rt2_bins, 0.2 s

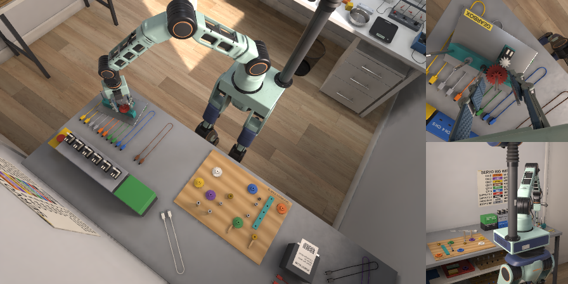R 423 -432 83, 0 0 -100, -84 55 0, 56. Base. Camera 781 187 1173, -39 -14 -91, -56 82 11

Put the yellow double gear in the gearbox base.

0 128 128 158 128 128 128 151 128 128 128
